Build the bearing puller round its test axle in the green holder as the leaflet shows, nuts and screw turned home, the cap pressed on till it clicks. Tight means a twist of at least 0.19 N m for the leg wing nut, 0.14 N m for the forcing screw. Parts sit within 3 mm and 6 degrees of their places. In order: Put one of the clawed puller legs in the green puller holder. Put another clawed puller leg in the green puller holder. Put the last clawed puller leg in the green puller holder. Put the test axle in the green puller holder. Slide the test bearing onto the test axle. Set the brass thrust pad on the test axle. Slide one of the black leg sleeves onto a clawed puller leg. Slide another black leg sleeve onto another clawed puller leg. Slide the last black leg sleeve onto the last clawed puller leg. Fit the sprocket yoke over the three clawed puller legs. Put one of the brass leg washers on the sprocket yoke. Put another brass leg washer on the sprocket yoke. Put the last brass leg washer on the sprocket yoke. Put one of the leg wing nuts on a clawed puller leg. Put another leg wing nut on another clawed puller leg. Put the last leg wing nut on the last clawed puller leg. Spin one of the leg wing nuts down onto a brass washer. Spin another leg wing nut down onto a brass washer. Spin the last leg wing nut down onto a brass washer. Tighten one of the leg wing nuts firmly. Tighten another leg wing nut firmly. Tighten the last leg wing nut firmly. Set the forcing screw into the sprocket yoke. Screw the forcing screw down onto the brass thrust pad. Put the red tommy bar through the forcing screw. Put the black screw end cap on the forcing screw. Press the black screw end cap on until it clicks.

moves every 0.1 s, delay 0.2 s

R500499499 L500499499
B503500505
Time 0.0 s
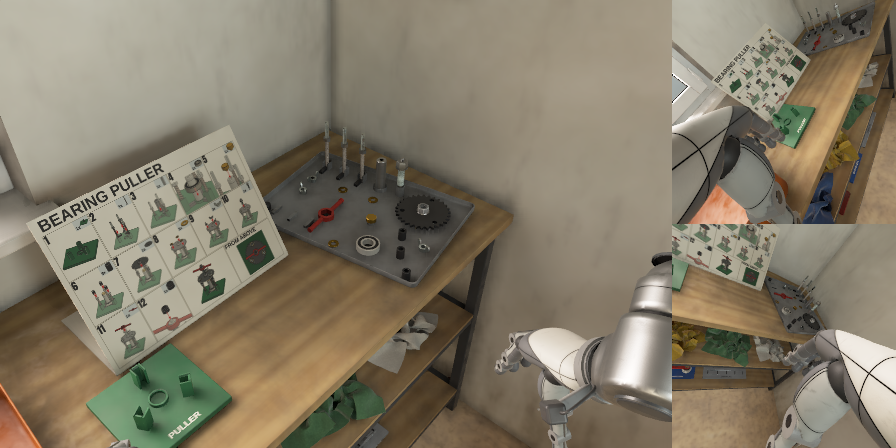C539 R561657350500600500476500597103t509490633i525612635m507613635r489613631e651618303 L450656312500600500524500403104t509510633i525388635m506387635r489387631e426669235

B510500517
B520501533
B529501548
B536502559
B539502565
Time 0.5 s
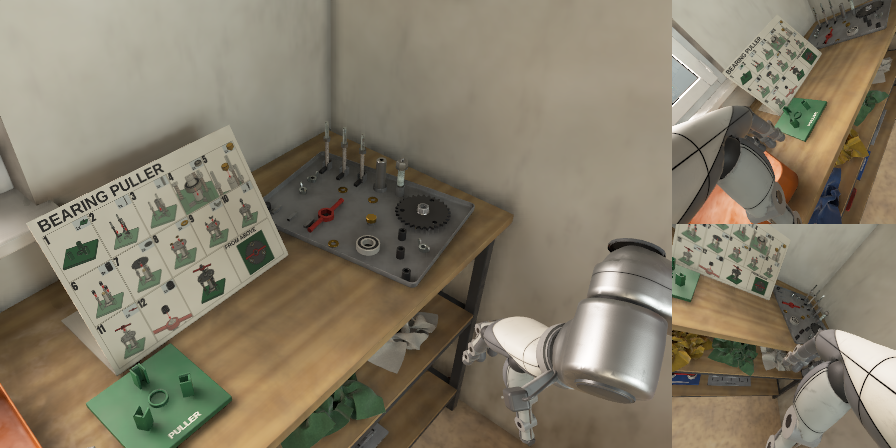C539 R543656357500600500467500594103t509490633i525612635m507613635r489613631e637618319 L436656309500600500533500406104t509510633i525388635m506387635r489387631e419669230

B539502567
B537502563
B533502555
B525501543
B516501527
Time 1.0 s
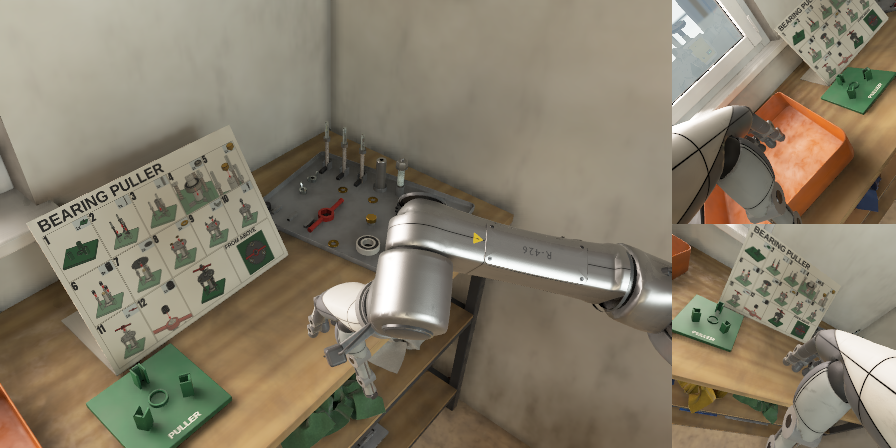C539 R494657368500600500446500584103t509490633i525612635m507613635r489613631e595618353 L402656297500600500554500416104t509510633i525388635m506387635r489387631e404669215

hold
hold
hold
hold
hold
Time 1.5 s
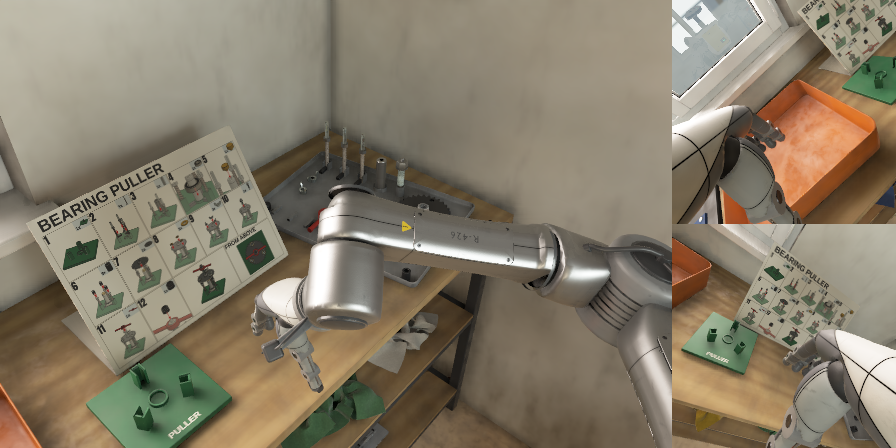C539 R485656368500600500442500582103t509490633i525612635m507613635r489613631e586618359 L396656292500600500558500419104t509510633i525388635m506387635r489387631e402669211

hold
R501499499
hold
hold
hold
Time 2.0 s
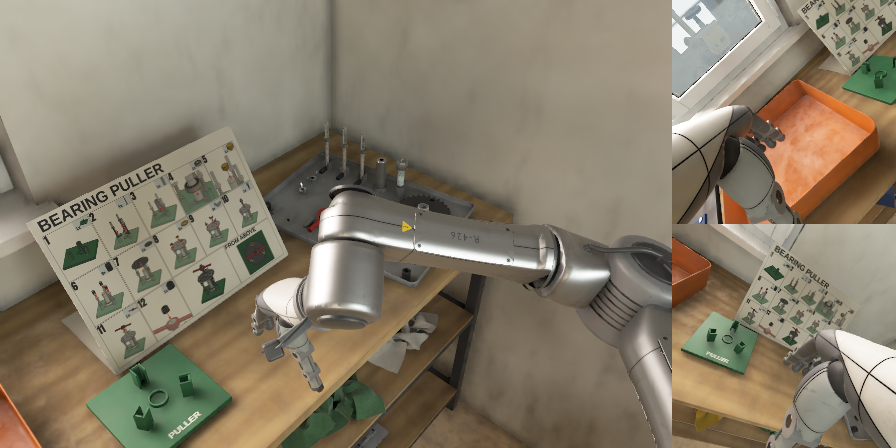C539 R485657369500600500442500582103t509490633i525612635m507613635r489613631e586618359 L396656293500600500558500418104t509510633i525388635m506387635r489387631e402669212

hold
R501494499e498496500 L501494499e500495501
R501487499e498489500 L501487499e500488501
R501479499e498483500 L501479499e500481502
R501475499e498479500 L501475499e499477503
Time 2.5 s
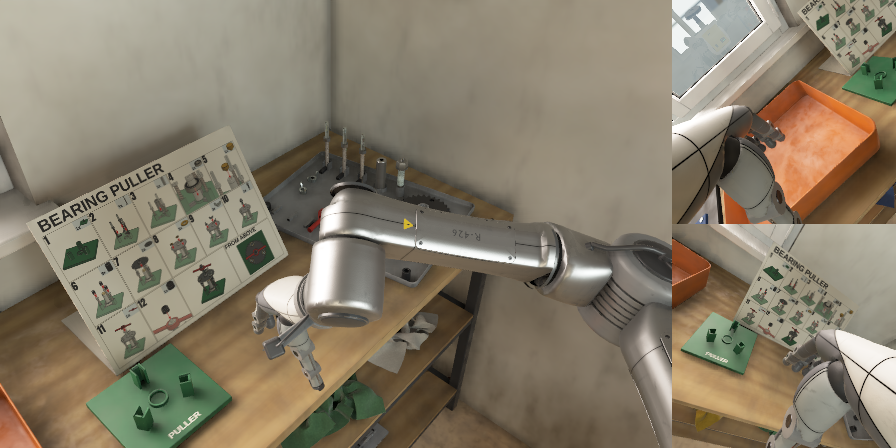C539 R485654369500600500442500582103t509490633i525612635m507613635r489613631e586615359 L396654293500600500558500418104t509510633i525388635m506387635r489387631e402666212

R501475499e498479500 L501475499e499477503
R501479499e498481500 L501479499e500480501
R500480499e498482500 L501480499e500480501
R500480499e498482500 L500480499e500481501
R501480499e498483500 L500480499e500481501
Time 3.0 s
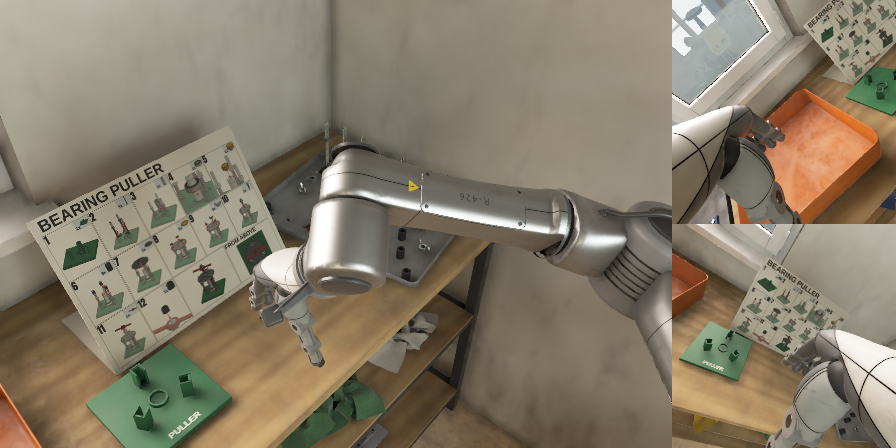C539 R485642369500600500442500582103t509490633i525612635m507613635r489613631e586604359 L396641293500600500558500418104t509510633i525388635m506387635r489387631e401655212

R501480499e498482500 L501480499e501481501
R501481499e498482500 L501481499e501481500
R501485499e498484500 L501485499e502483498
R501491499e498491500 L501491499e502490498
hold
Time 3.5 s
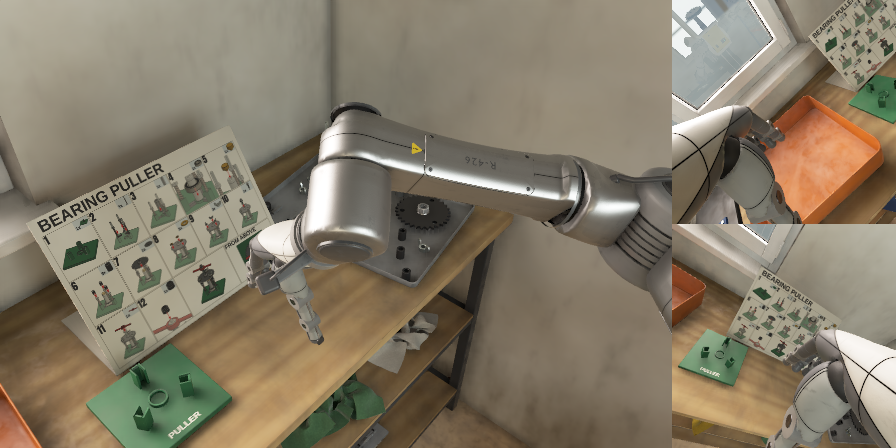C539 R485632369500600500442500582103t509490633i525612635m507613635r489613631e586593359 L396631293500600500558500418104t509510633i525388635m506387635r489387631e402644212

hold
hold
hold
hold
B501498502
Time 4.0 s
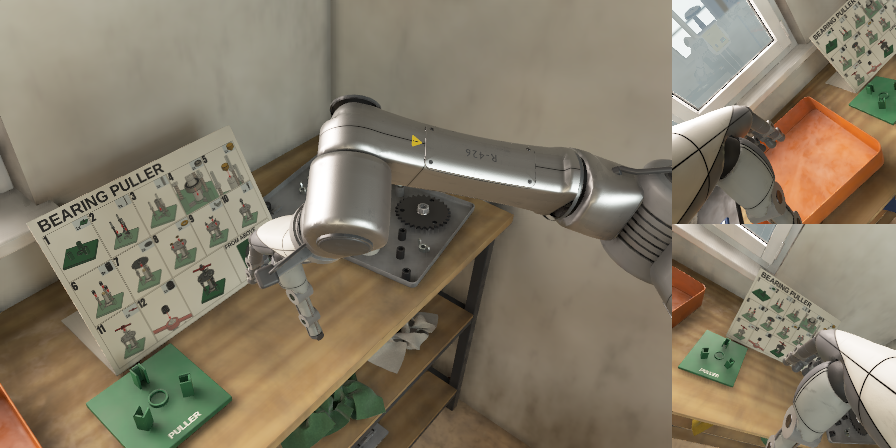C539 R485631369500600500442500582103t509490633i525612635m507613635r489613631e586593359 L396631293500600500558500418104t509510633i525388635m506387635r489387631e402644212

L501499499 B505492506
B509484511
B514477516
B518470521
B522464526
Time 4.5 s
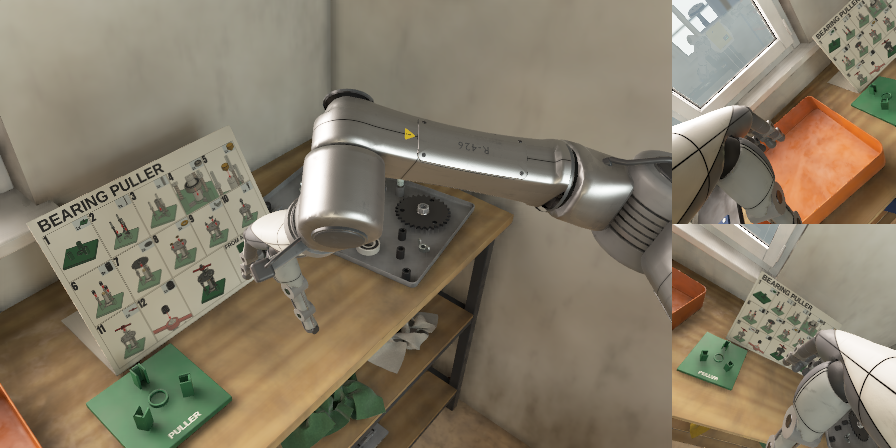C539 R482631373500600500439500580103t509490633i525612635m507613635r489613631e584593367 L396631294500600500561500420104t509510633i525388635m506387635r489387631e405644214

B525458531
B528453534
B531449537
B534446539
B535443542
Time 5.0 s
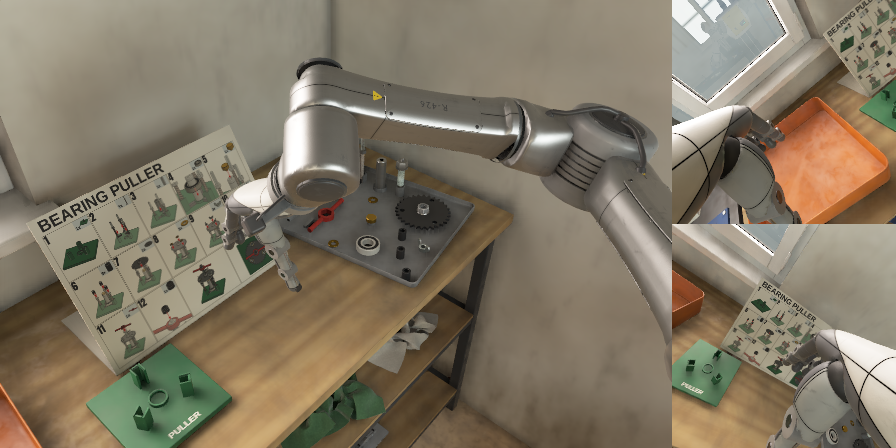C539 R474631391500600500430500572103t509490633i525612635m507613635r489613631e575593396 L397631302500600500570500428104t509510633i525388635m506387635r489387631e416644223

B536442543
B537442543
B537441543
B536442542
B534445540
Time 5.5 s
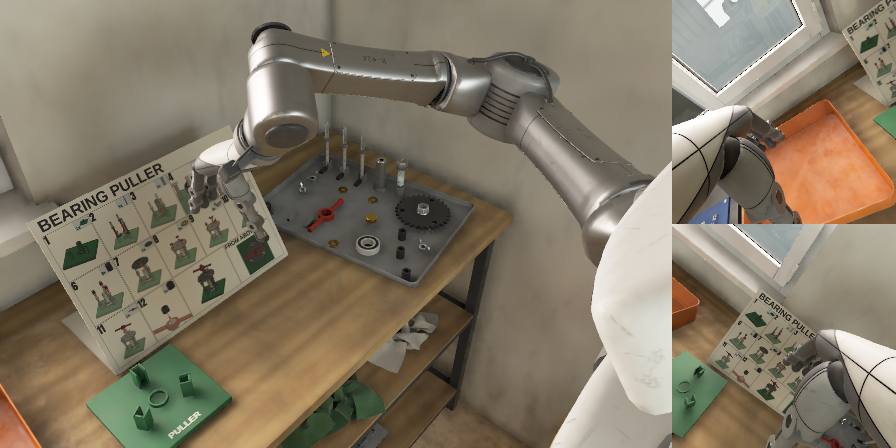C539 R458631413500600500420500559103t509490633i525612635m507613635r489613631e558593435 L397631313500600500580500441104t509510633i525388635m506387635r489387631e429644238

B532448538
B530452535
B527456532
B523461528
B519468523
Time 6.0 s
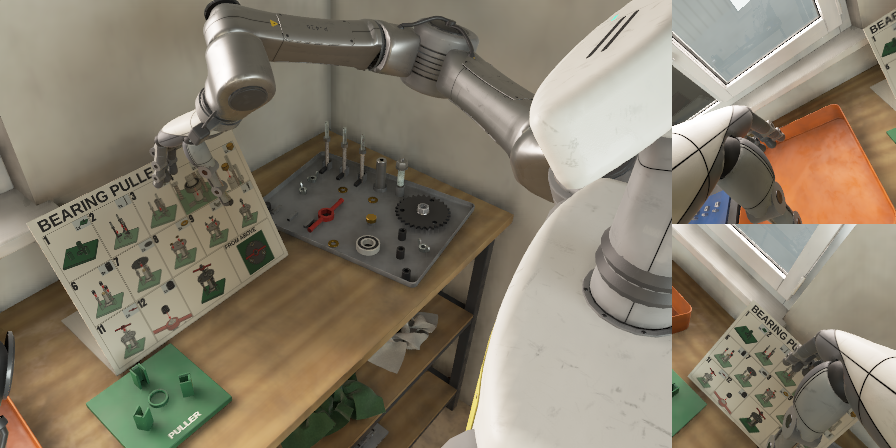C539 R443631430500600500412500548103t509490633i525612635m507613635r489613631e538592465 L396631322500600500588500452104t509510633i525388635m506387635r489387631e437644252

B516474519
B511481514
B506489508
hold
hold
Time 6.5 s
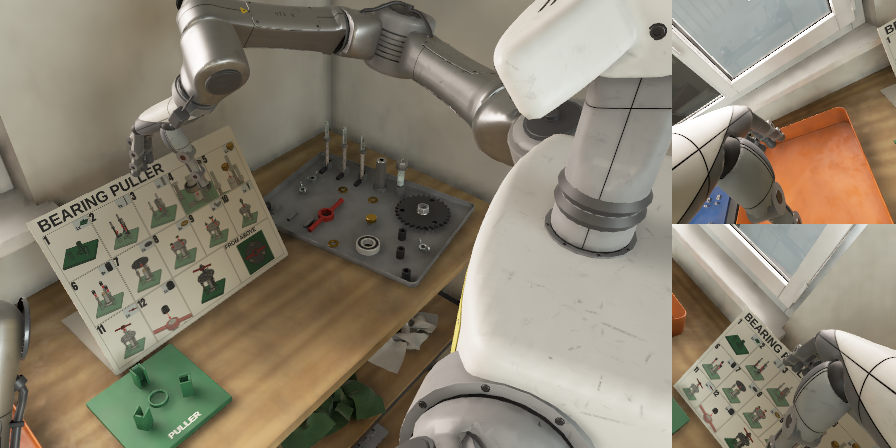C539 R434632437500600500409500542103t509490633i525612635m507613635r489613631e527592478 L395631326500600500591500458104t509510633i525388635m506387635r489387631e441644258

hold
hold
hold
hold
hold
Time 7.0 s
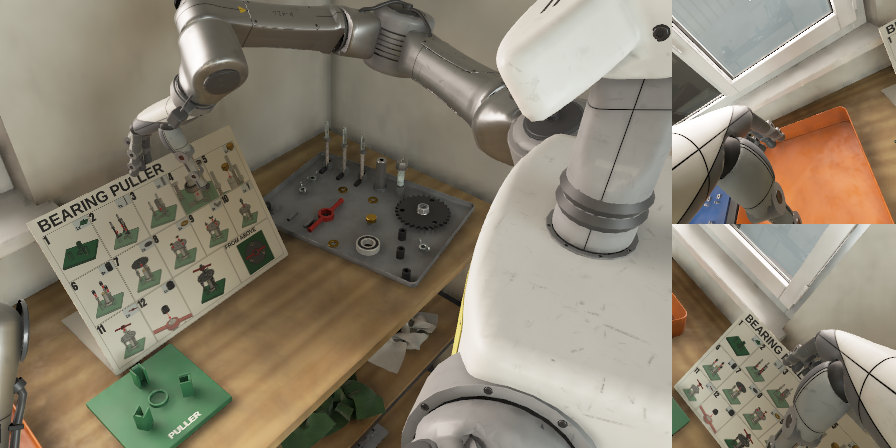C539 R434631436500600500409500542103t509490633i525612635m507613635r489613631e527593478 L395631326500600500591500458104t509510633i525388635m506387635r489387631e441644258

hold
hold
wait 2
Rr500498500
Rr499474500
Ri501500500r499442481
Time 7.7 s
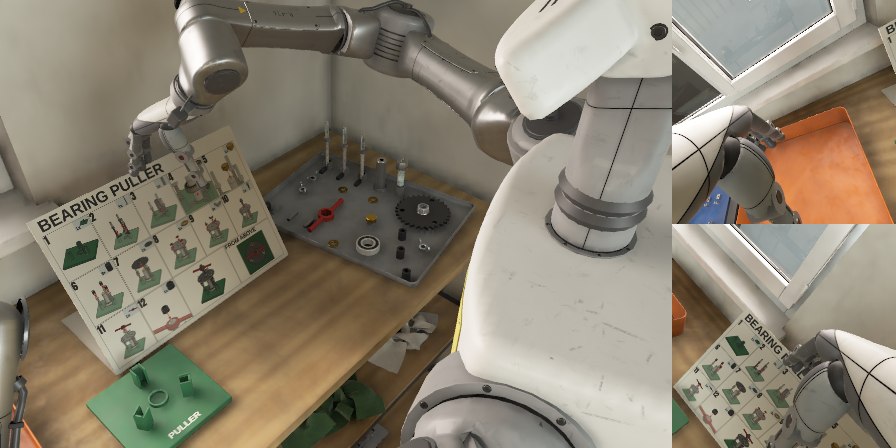C539 R434631436500600500409500542103t509490633i525612635m507613635r489613631e527593478 L395631326500600500591500458104t509510633i525388635m506387635r489387631e441644258

Rr500437454
Rr501462446
Rr502488464
hold
Rr501500494
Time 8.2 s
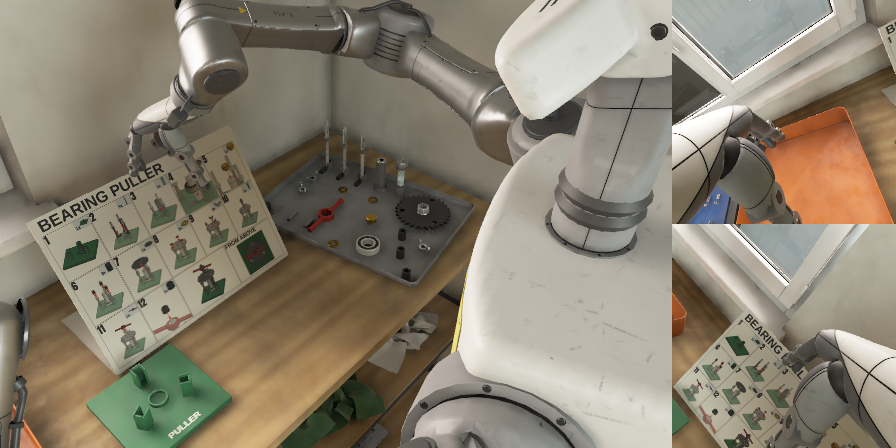C539 R435631436500600500409500542103t509490633i526612635m507613635r489544578e527593478 L395631326500600500591500458104t509510633i525388635m506387635r489387631e441644258

Rr500500496
R502500497498500500500
R502502493494501501500
R503503487488503502500e504508502
R504503481481505503500e507509503
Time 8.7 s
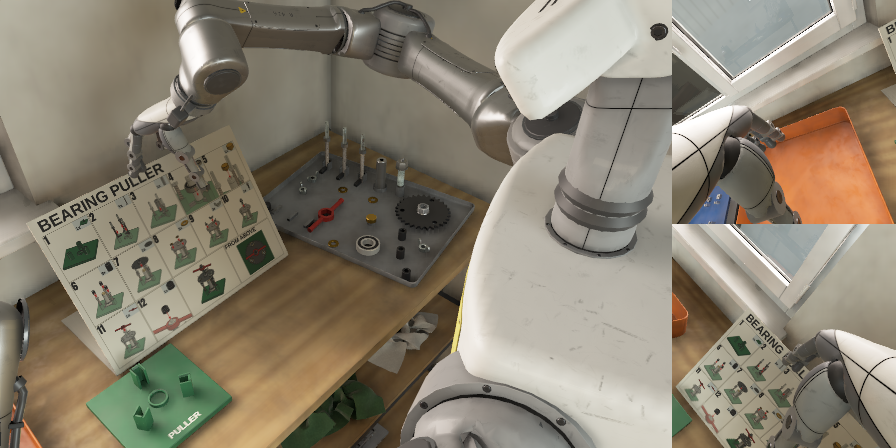C539 R435632434500600496409502542103t509490633i526612635m507613635r489543572e528594478 L395631326500600500591500458104t509510633i525388635m506387635r489387631e441644258

R505502476474507504500e511513504
R506498472468509504500e515518505
R507493470461512503500e519519506
R507485471454516502500e523523506
R506474475448519501500e527525506
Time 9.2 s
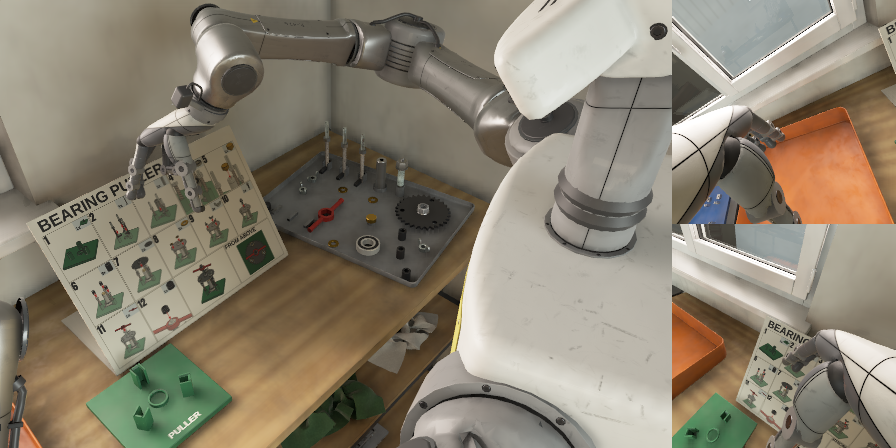C539 R437631419490584447416521550103t509490633i526612635m506613635r489543572e535600481 L395631326500600500591500458104t509510633i525388635m506387635r489387631e441644258

R505464484442522498500e531524506
R504455499437526495500e534524505
R501449518432529493500e536525503
R500448539427530490500e539524502
R500454563423531488500e540523500
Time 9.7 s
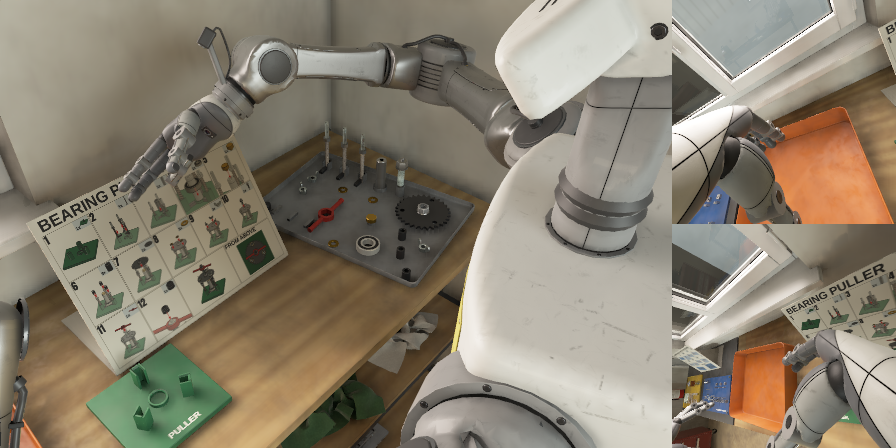C539 R437607413455498411441575528103t509490633i526612635m506613635r489543572e552611484 L395631326500600500591500458104t509510633i525388635m506387635r489387631e441644258

R502466586419533488500e542521498
R508484604417535488500
R517505615416536489500
R529525620416537492500
R541542616417539495500
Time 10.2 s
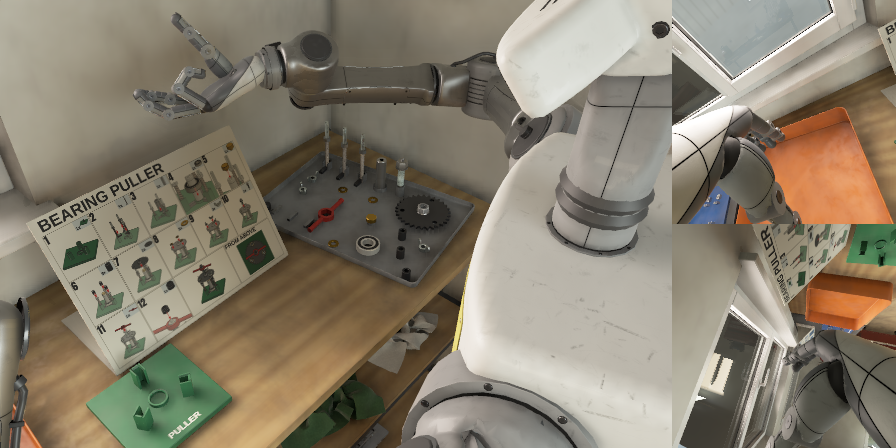C539 R438591466416448517450561439103t509490633i526612635m506613635r489543572e576618484 L395631326500600500591500458104t509510633i525388635m506387635r489387631e441644258

R552551603421541499500
R560553585427543504500e529500494
R563548567434544507500e523495496
R562540549441545510500e518494497
R560532533448544512500e513492498
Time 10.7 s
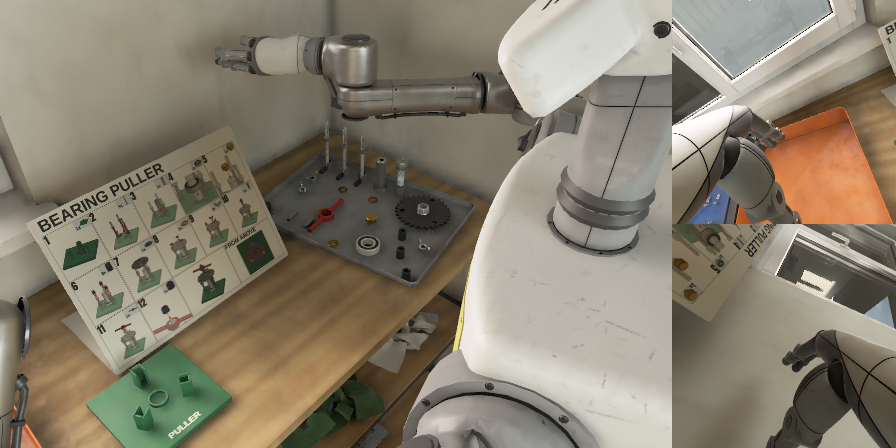C539 R467621521462540583408473471103t509490633i526612635m506613635r489543572e596617480 L395631326500600500591500458104t509510633i525388635m506387635r489387631e441644258

R556524521455544512500e509492499
R551518511461542511500e507494499
R546513503467539510500e504493500
R542510498472537508500e504493500
R538507495477534506500e501493501
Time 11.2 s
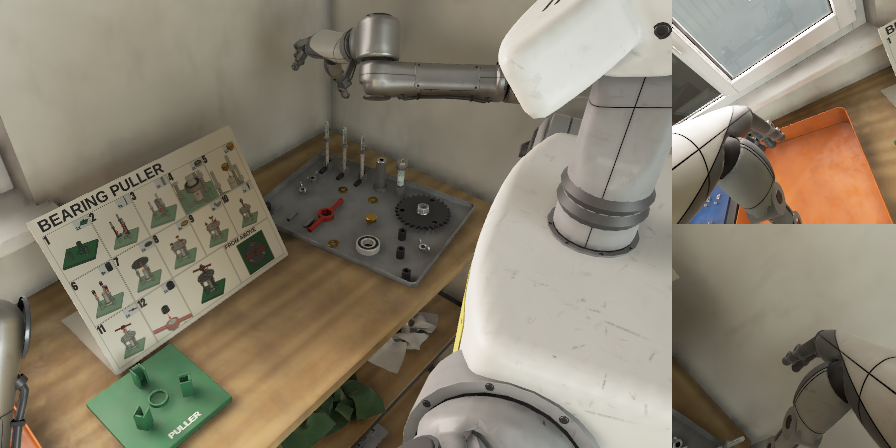C539 R498637531497592539432469567103t509490633i526612635m506613635r489543572e603613479 L395631326500600500591500458104t509510633i525388635m506387635r489387631e441644258

R533504492481530504500e501492501
R528503491485525502500e501493501
R523501492488521501500e501493501
R518500493491517500500e500495501
R514499493494512499500e499496501
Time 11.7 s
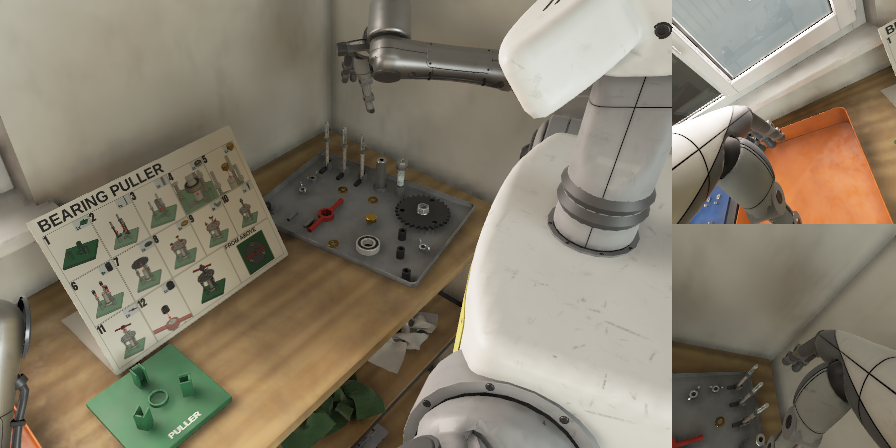C539 R514641527499600506479494598103t509490633i526612635m506613635r489543572e606611478 L395631326500600500591500458104t509510633i525388635m506387635r489387631e441644258

R509499495497507499500e499497501
R504498497499503500500
hold
hold
hold
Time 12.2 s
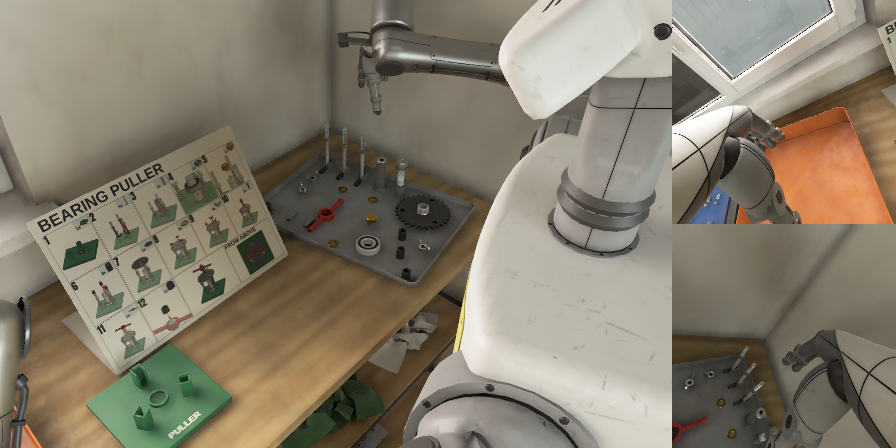C539 R518641525500600500491500600103t509490633i526612635m506613635r489543572e607610478 L395631326500600500591500458104t509510633i525388635m506387635r489387631e441644258

hold
hold
R501498497
hold
R501498498
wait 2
R498506507500501500500t501504501i500497501m500498500 L497498487500498500500e500490482
R495514515500502500500t501507501i500494501m500494500 L493496474500496500500e502479462
R492521522500503500500t502510500i500491500m500491500 L490495464500495500500e505470449
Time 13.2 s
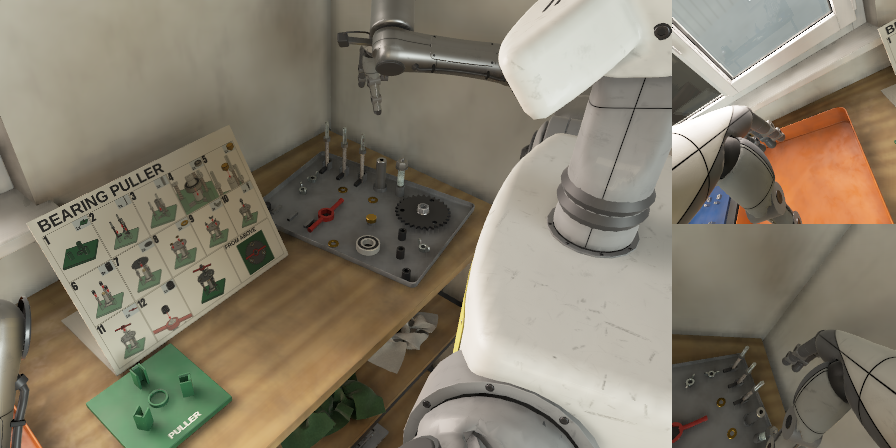C539 R518641525500600500491500600103t509490633i526612635m506613635r489543572e606610479 L395631326500600500591500458104t509510633i525388635m506387635r489387631e441642255

R489527529500503500500t502510500i500490500m500490500 L489494460501494500500e509465446
R488530533500504500500t502510500i500491499m500490500 L491494465501495500500e510469455
R488531534501504500500t502510500i500491500m500489500 L494496474500496500500e509476469
R488534535501504500500t502510500i500490500m500489500 L497497486e505487484
R488534533502504501500t502511500i500490500m500489500
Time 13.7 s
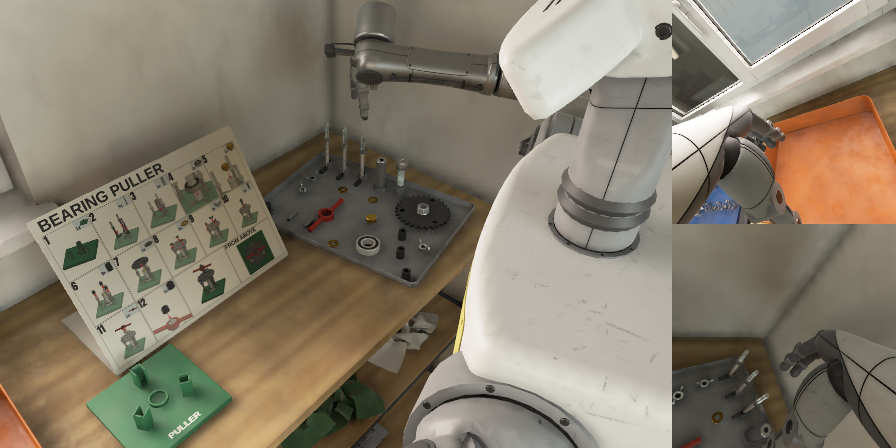C539 R513655540501600498497502600077t511505634i526597635m506599635r489543572e594618481 L390628308500600500594500467104t509510633i525388635m506387635r489387631e445626231

R489534528502503501500t502510500i500489500m500489500
R492532521502503500500t502510500i500489500m500489500
R496527512t501509500i500489500m500489500
R499521504t501507500i500495500m500495500
R501511500501501501500t500502500i500496500m500495500
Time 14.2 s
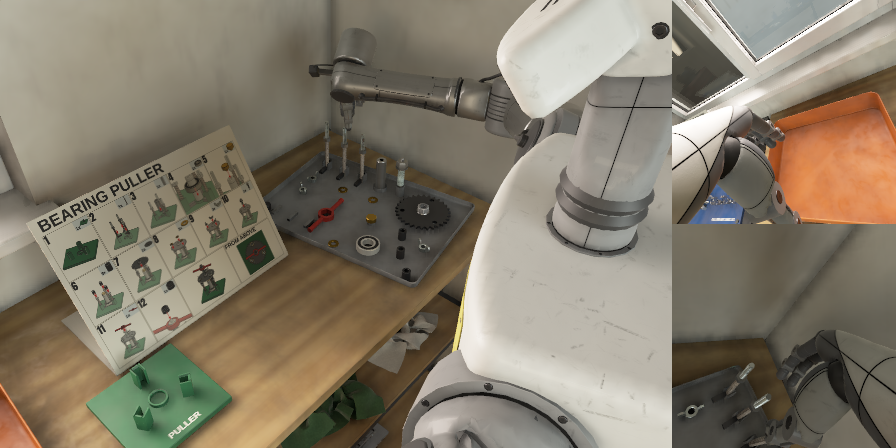C539 R507674556501600498504501600043t514521634i526581636m506581635r489543572e580627480 L389628306500600499595500468104t509510633i525388635m506387635r489387631e446625230

Rt500502500
Rt500503499i500496499m500497499r500500499
Rt500499500i500499500m501500500
Rt500501500i500499500m500499500
Rt500506499i499497499m500497499r500501499
